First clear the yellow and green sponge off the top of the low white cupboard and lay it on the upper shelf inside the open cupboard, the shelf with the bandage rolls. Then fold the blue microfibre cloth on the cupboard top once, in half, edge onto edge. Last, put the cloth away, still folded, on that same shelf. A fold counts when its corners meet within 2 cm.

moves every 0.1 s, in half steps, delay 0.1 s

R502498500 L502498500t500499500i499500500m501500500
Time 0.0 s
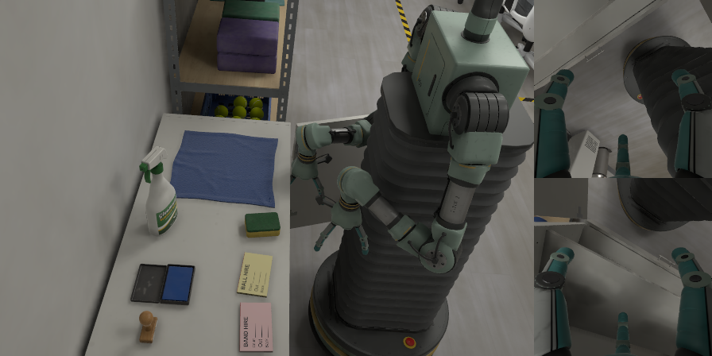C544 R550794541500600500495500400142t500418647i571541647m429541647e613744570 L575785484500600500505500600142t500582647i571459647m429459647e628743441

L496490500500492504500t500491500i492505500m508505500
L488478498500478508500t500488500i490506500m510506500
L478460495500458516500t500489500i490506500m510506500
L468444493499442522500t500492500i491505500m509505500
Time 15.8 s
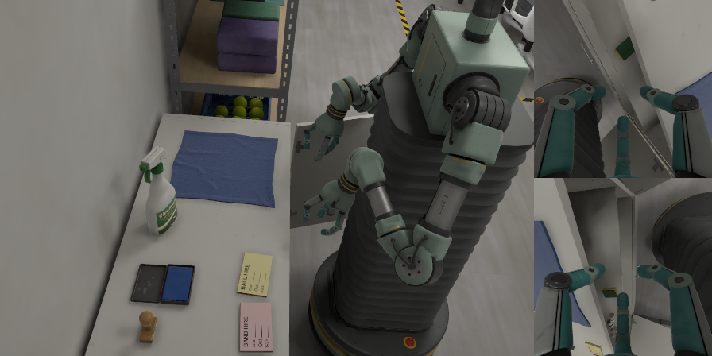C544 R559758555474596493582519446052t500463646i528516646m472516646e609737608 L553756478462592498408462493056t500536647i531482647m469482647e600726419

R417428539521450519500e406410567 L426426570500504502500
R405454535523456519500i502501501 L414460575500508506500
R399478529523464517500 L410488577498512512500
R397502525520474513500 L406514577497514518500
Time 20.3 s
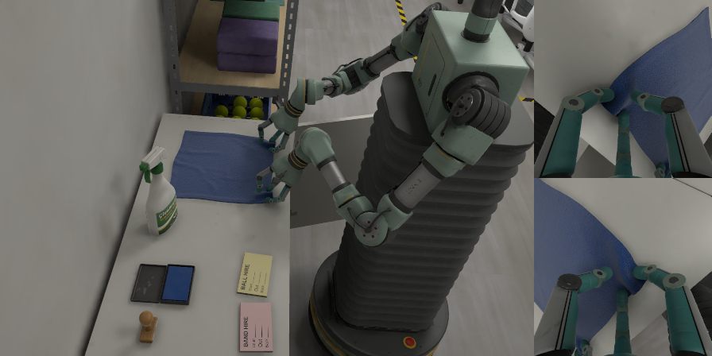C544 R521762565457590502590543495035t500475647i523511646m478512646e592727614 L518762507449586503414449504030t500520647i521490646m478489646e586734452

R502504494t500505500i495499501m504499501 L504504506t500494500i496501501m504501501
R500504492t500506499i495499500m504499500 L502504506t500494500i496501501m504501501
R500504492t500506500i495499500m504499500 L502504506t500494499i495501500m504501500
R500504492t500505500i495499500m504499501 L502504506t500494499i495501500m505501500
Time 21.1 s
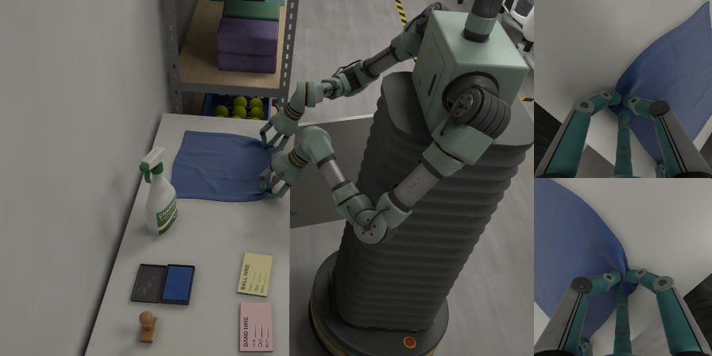C544 R520763563457590502590543495010t500488647i512505646m488506646e591727611 L518763510449586503414449504007t500508647i512495647m487495646e586734454

Rt500507499i495499500m504499501 Lt500498499i494501500m505501500
Rt500503498i498501499m505499500 Lt500493496i493502496m507502497
Rt500502498i498501499m506498500 Lt500484491i482508489m517508490
Rt500509496i492497497m506498497 Lt500476485i473513480m526513481
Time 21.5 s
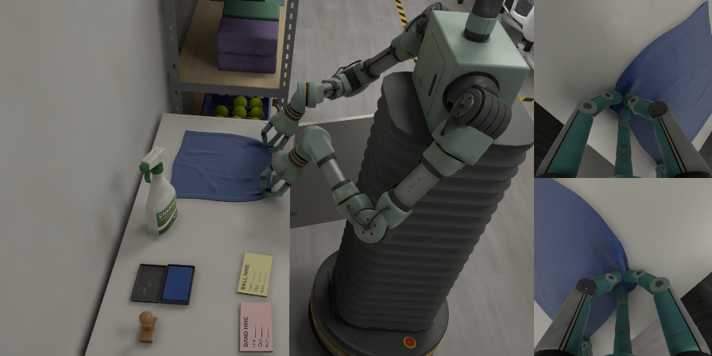C544 R520763562457590502590543495007t500489649i511505648m490504647e591727611 L518763510449586502414449504006t500508648i511496648m488495647e586734454

Rt500518492i481491490m516492490 Lt500474483i470515477m529515478
Rt500525486i472486481m525487481
Rt500527483i470485477m528485477
R504498500500500500500 L504498500t500475484i472515478m528515479
R510476500500496502500m527485478 L510476500502502500500
R516446500498494506500 L516448500502504502500
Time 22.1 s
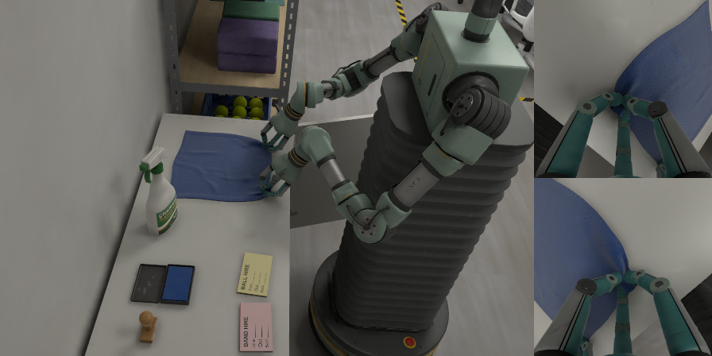C544 R520763562457590502590543495004t500491648i510504647m492504647e591727611 L518763510449586502414449504003t500507647i509496647m489495646e586734454

R520412501494490512500 L518412501504508506500
R522390501492488516500 L518390501506510508500i476511481e449460472
R520380503489484518500 L518380501506510510500e441452470
R516378504489484518500e485466538 L514376500508510512500e435444472
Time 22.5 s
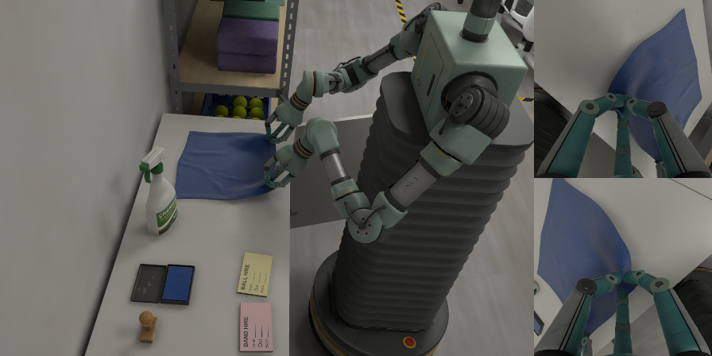C544 R523751562452588497588548498004t500491648i510505647m492504647e591725616 L520751511447584506416446507000t500506647i506500644m489494646e581731451

R512376504489484520500e481462537 L512376500508512512500
R510376504487484520500e479458537 L510374500508512512500
R510374504485484520500e477452541 L510374498508512512500
R510376504485484520500e477448541 L510374500508510512500
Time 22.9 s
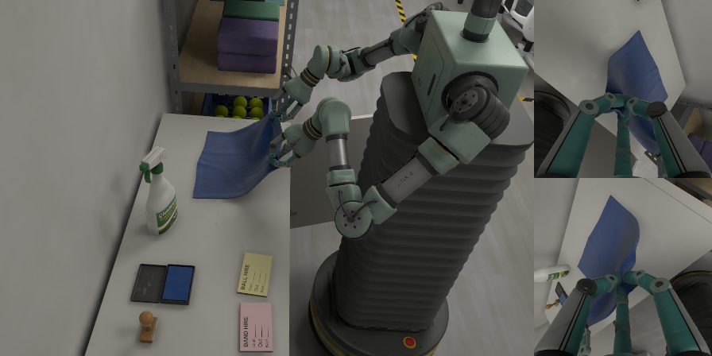C544 R525729563443581486581558503004t500491648i509505646m491504647e588718622 L522729511441580514421440510000t500506647i506499645m489494646e570720446

R510376504485484520500e477444539 L510376500508510510500
R510376504485484520500e477444537 L508376500510510510500
R510376504483486518500e479442535 L510376498510512510500
R510380504483486518500i472485479e481446529 L510380498510512512500
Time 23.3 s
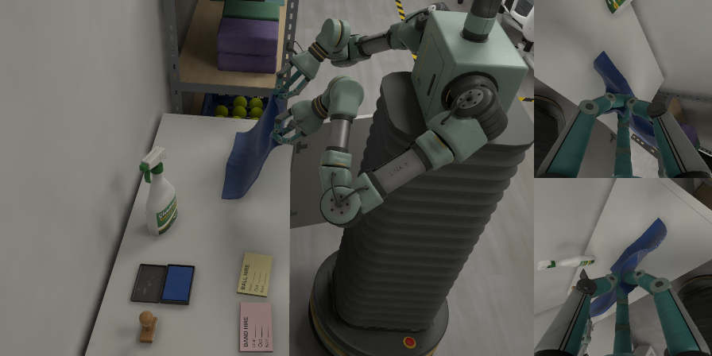C544 R526708564436572474574567505004t500491648i509505646m491504647e584708630 L523708511437575521426434511000t500506647i506499645m489494646e558706443

R510396502486488516500e485452524 L508396498508510510500
R508420502490490512500e490466516 L508420500506506508500
R506452500 L506452500
hold
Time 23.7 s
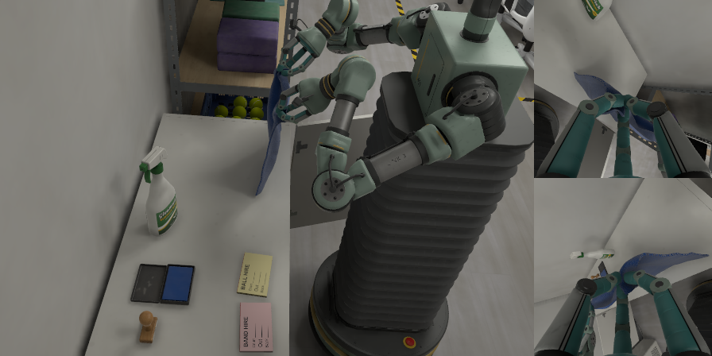C544 R527689564432563463567574504004t500491648i509505646m491504647e581699635 L524689512434569529431429512000t500506647i506499645m489495646e551693443

hold
hold
hold
hold
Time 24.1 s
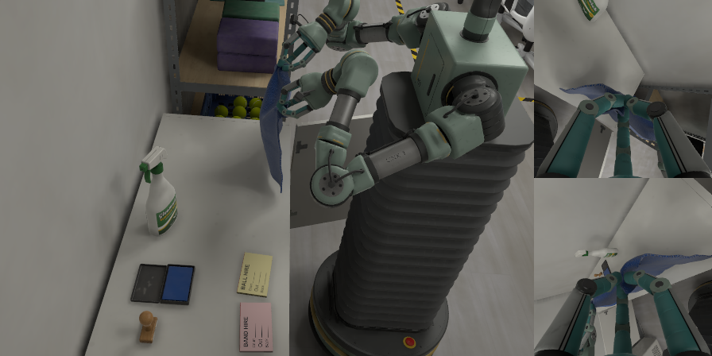C544 R527687564432562462566575504004t500491648i509505646m491504647e581698636 L524687512434569529431428512000t500506647i506499645m489495646e550691443

hold
hold
hold
hold
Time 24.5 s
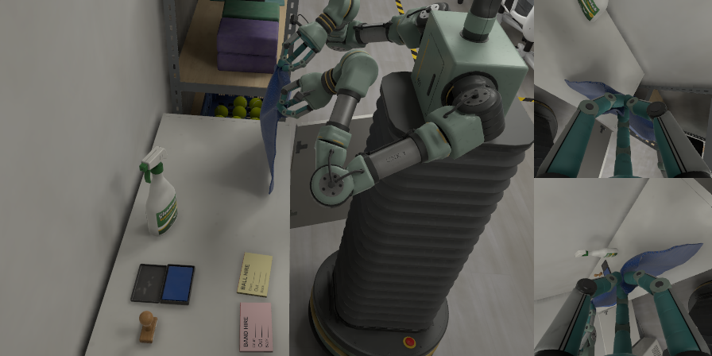C544 R527687564432562462566575504004t500491648i509505646m491504647e581698636 L524687512433569529431428512000t500506647i506499645m489495646e550691443

hold
hold
hold
hold
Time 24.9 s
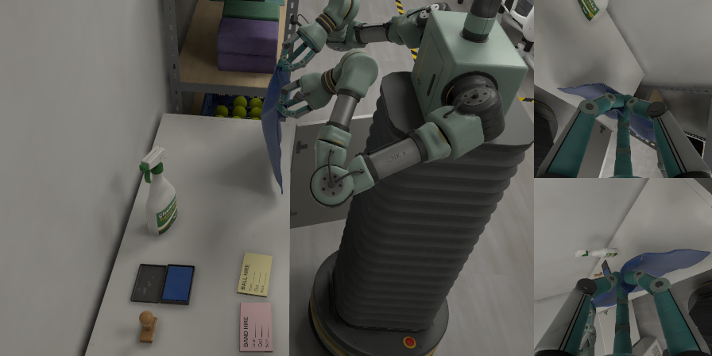C544 R527687564432562462566575504004t500491648i509505646m491504647e581698636 L524687512433569529431428512000t500506647i506499645m489495646e550691443

hold
hold
hold
hold
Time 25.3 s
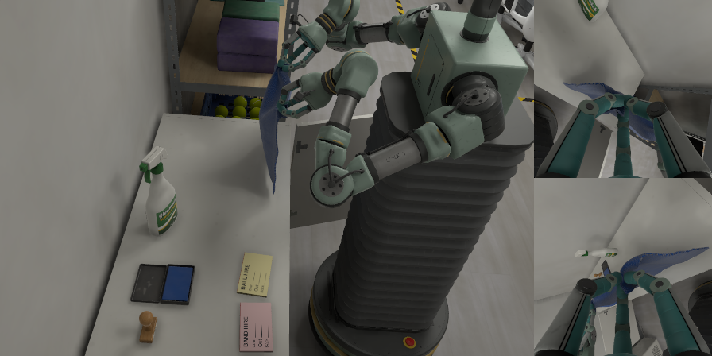C544 R527687564432562462566575504004t500491648i509505646m491504647e581698636 L524687512433569529431428512000t500506647i506499645m489495646e550691443

hold
hold
hold
hold
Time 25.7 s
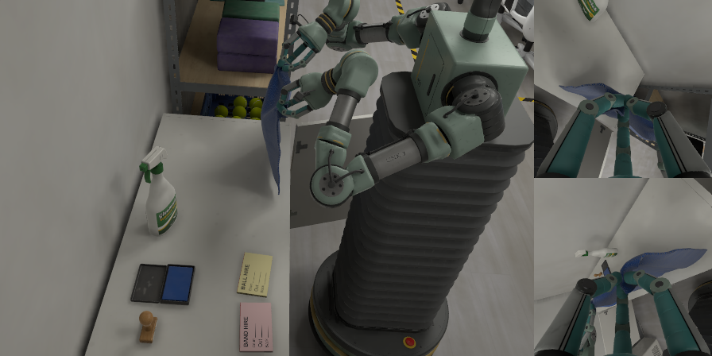C544 R527687564432562462566575504004t500491648i509505646m491504647e581698636 L524687512433569529431428512000t500506647i506499645m489495646e550691443

hold
hold
hold
hold
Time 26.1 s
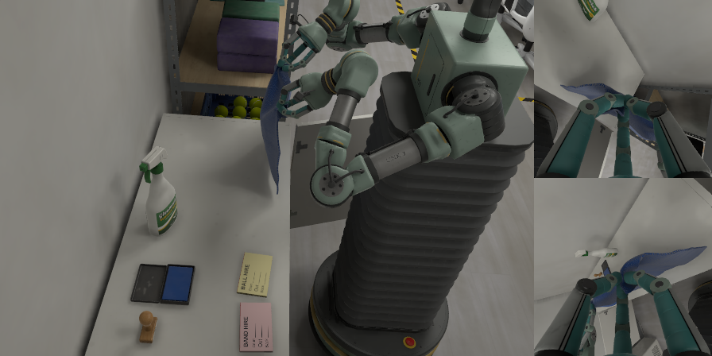C544 R527687564432562462566575504004t500491648i509505646m491504647e581698636 L524687512433569529431428512000t500506647i506499645m489495646e550691443

hold
hold
hold
hold
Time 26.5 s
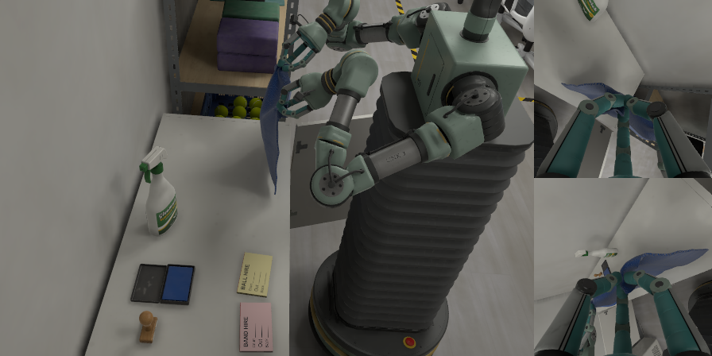C544 R527687564432562462566575504004t500491648i509505646m491504647e581698636 L524687512433569529431428512000t500506647i506499645m489495646e550691443

hold
hold
hold
hold
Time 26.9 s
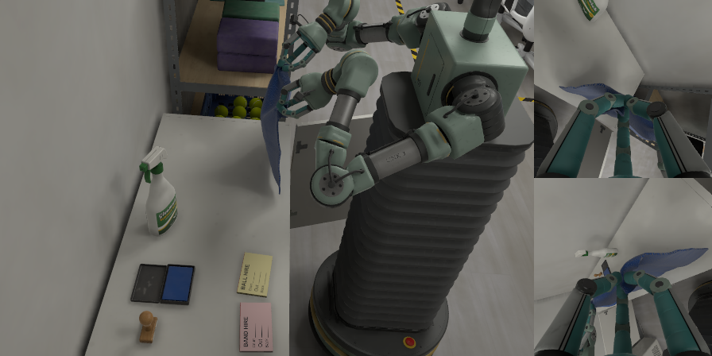C544 R527687564432562462566575504004t500491648i509505646m491504647e581698636 L524687512433569529431428512000t500506647i506499645m489495646e550691443

hold
hold
hold
hold
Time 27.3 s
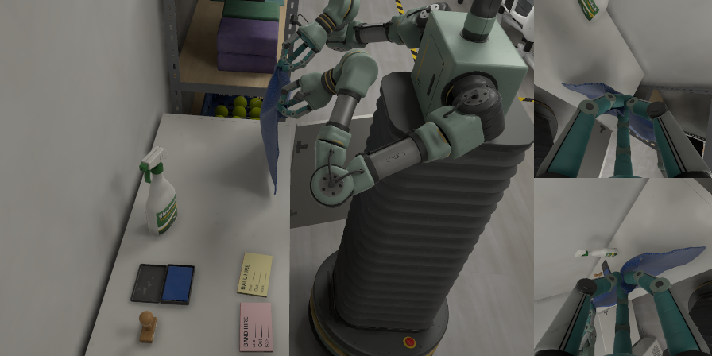C544 R527687564432562462566575504004t500491648i509505646m491504647e581698636 L524687512433569529431428512000t500506647i506499645m489495646e550691443

hold
hold
hold
hold
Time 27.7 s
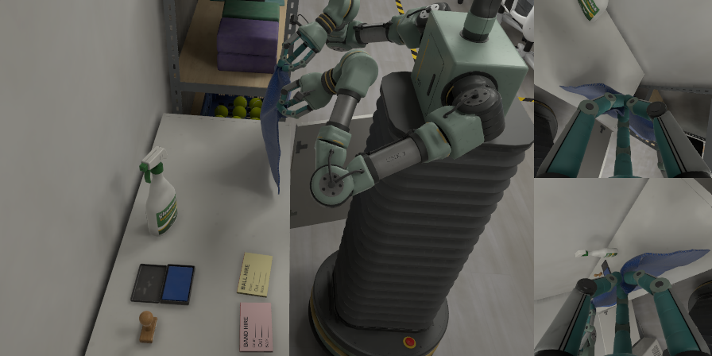C544 R527687564432562462566575504004t500491648i509505646m491504647e581698636 L524687512433569529431428512000t500506647i506499645m489495646e550691443

R486508500500504502500 L484508500500498498500
R464520499502506504500 L462520501498496498500
R438538500504512504500 L436538504496492496500
R418548499506514506500e496566434 L418548505494490494500
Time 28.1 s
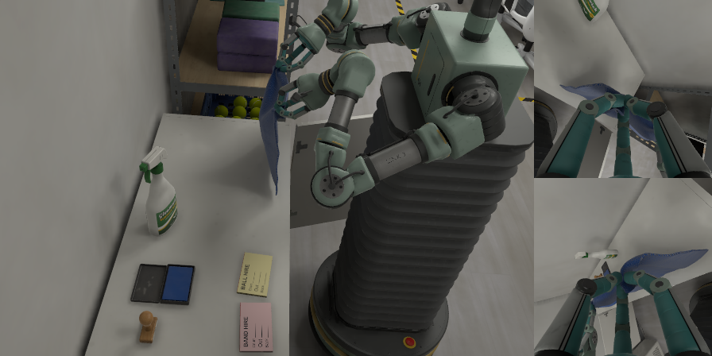C544 R525688564431562463566575503004t500491648i509505646m491504647e581700634 L522688512434569529431429512000t500506647i506499645m489495646e551693444

R410556499508518506500e496570426 L408556505492488492500
R406558501508518508500e496566424 L404556505492488494500
R408556501508518508500e496554430 L406556505494488494500e518552563
R408556501508518508500e494544436 L406556505494488494500e522554581
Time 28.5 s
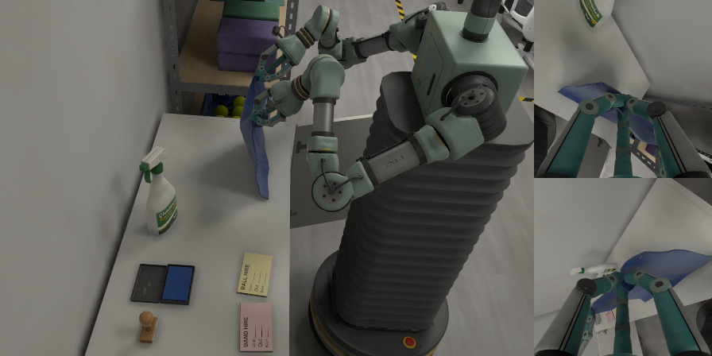C544 R509698565426561472563577500004t500491648i509505646m491504647e580711623 L506698513436574521427433510000t500506647i506499645m489494646e554701450

R408556501508518508500e492532440 L406556507494488494500e521550595
R406558503508520508500 L404558507492486494500e521538605
R406560503508520506500 L404560507492486494500e515522599
R406560501510518506500 L406562505494486494500
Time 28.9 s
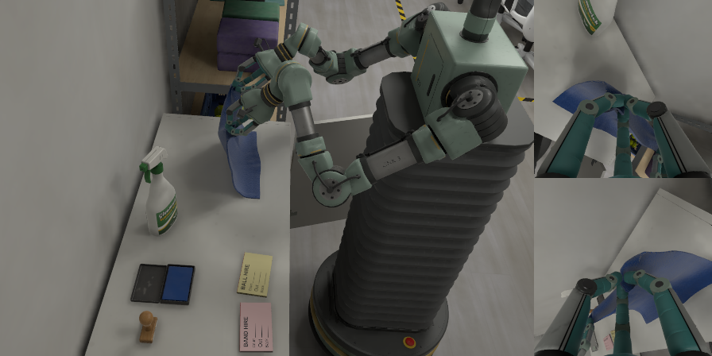C544 R492708565421559483560580497004t500491648i509504646m491504647e579717612 L489708514438577514423437507000t500506647i506499645m489494646e557710464

R410562501510518506500 L410564505494486494500e503494588
R418568499510516506500 L418568505494488494500e501488588
R444576498508514506500 L444576504496490494500
R472582499506512506500 L472582503496492496500
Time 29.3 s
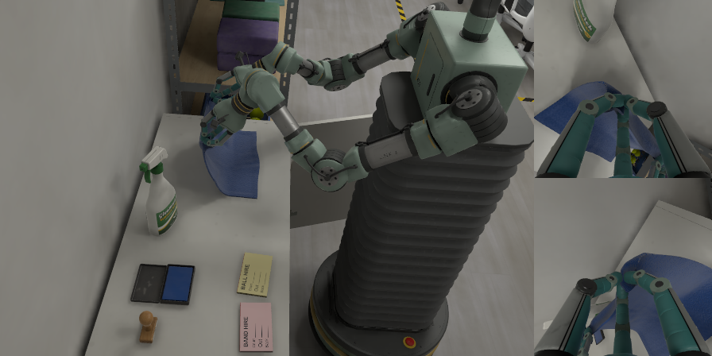C544 R475720566419558495558581495004t500491648i509504646m492504646e576718604 L472720515441581506419441503000t500506647i506499645m489494646e558709480

R504574498 L504576500
R522560497 L522560499
R522534497 L522534497
hold
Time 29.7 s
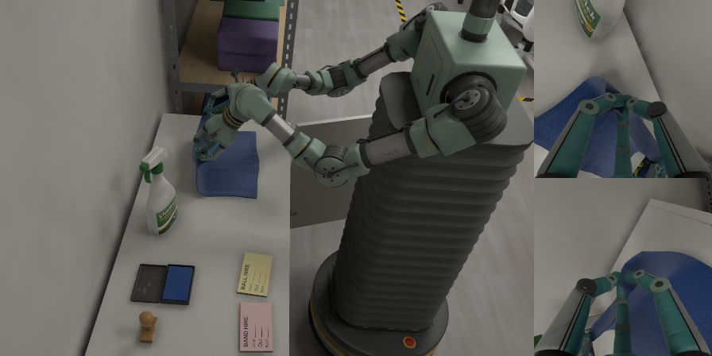C544 R473734566417556500556583494004t500491648i509504646m492504646e579722602 L469734515443582503418443501000t500506647i506499645m489494646e562713485

L504500498
hold
hold
hold
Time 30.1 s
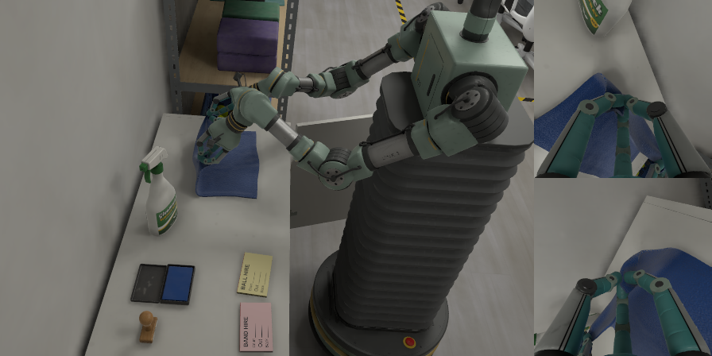C544 R474736566417556500556583494004t500491648i509504646m492504646e580723602 L471736515443582503418443501000t500506647i506499645m489494646e563715485

hold
hold
L504496496
hold
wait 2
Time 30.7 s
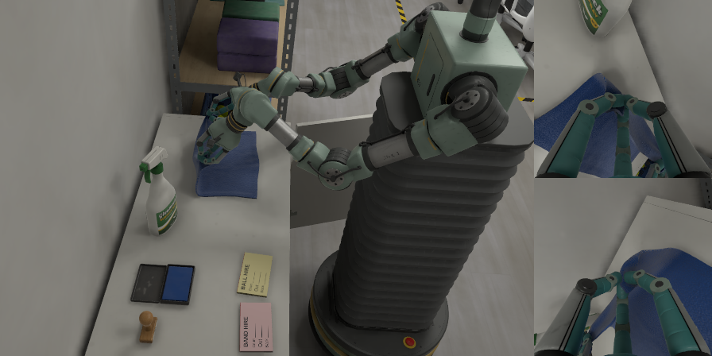C544 R474736566417556500556583494004t500491648i509504646m492504646e580723602 L471736515443582503418443501000t500506647i506499645m489494646e563715485

R518500501500498494500 L520502501
R534504503500498486500 L538506501500498498500
R554510506503496478500 L560514504500498496500
R564516506503496472500 L574518504498498494500e530534485
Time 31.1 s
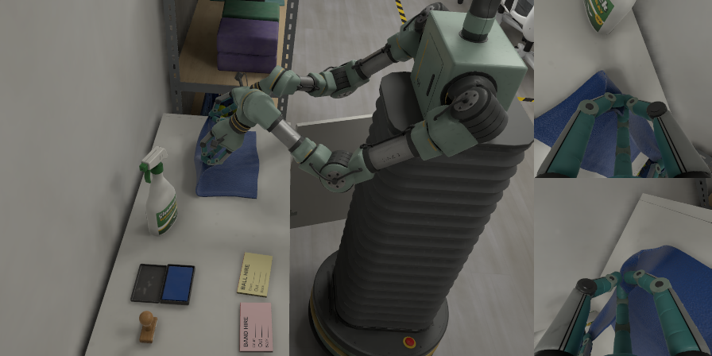C544 R477737567420560500560580494004t500491648i509504646m492504646e581723603 L474737515443582503418443501000t500506647i506499645m489494646e565717485

R570522508503494468500 L582524505498498494500e535536483
R572526508503494466500e512506502 L584528505498496494500e539536483
R570530508503496466500 L582534507500498494500
R570536506503496468500 L580540506498498494500
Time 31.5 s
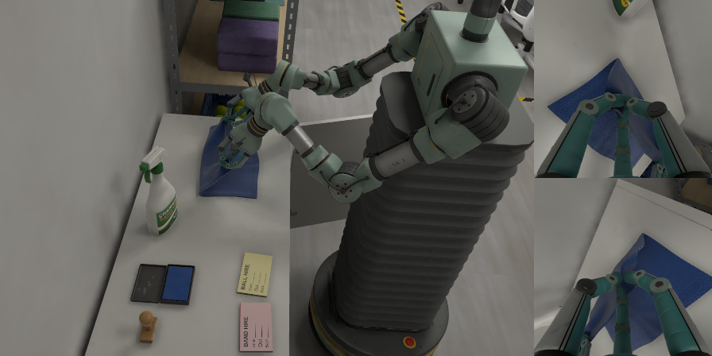C544 R490742568432574498574568498004t500491648i509505646m491504646e583724605 L488742516446584501416446500000t500506647i506499645m489494646e571724482

R566538506503496468500 L578542506498498492500
R564540506503496470500 L574542506
R554536504503496474500i472484478 L564536506500498494500
R544528503503498480500 L550530504
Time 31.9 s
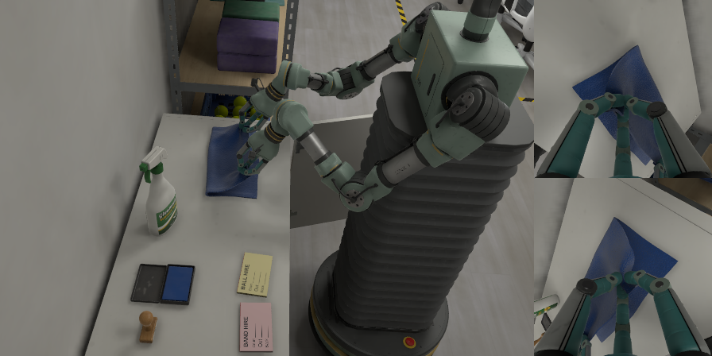C544 R501749570447585498585553501004t500491648i509505647m491504647e587726606 L502750518449586500414449499000t500506647i506499645m490494646e580731480

R528516501502498486500 L530516501
L516506498500500498500
hold
L502498498
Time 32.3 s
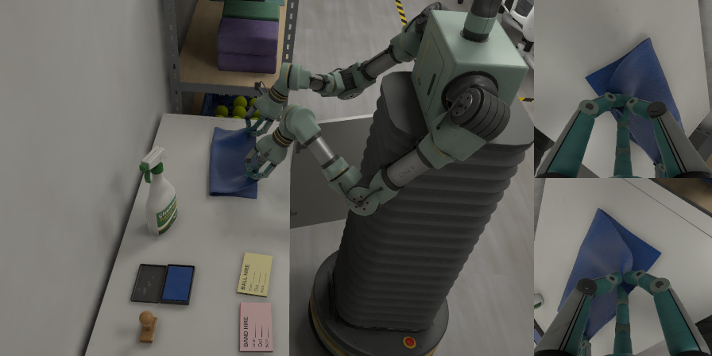C544 R506753570454589499589546503004t500491648i509505647m491504647e588727606 L507753518450587500413450499000t500506647i506499645m490494646e585734480

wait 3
R502496498
L500498500
hold
hold
